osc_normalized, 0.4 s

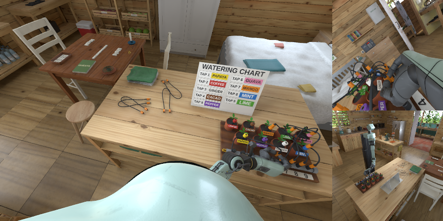R 460 -458 922, 76 -58 -29, -59 -80 4, 1, tips 25 41 129, 25 68 130, 8 54 76, -14 52 67. Base. Camera 102 18 1575, 59 15 -79, 25 -97 0

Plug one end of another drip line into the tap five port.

[0.000, -0.001, -0.019, -0.004, 0.013, -0.014, 1.00, 0.000, 0.000, 0.000, 0.000, 0.000, 0.000, 0.000, 0.000, 0.000, 0.000, 0.000, 0.000, 0.000, 0.000, 0.000]
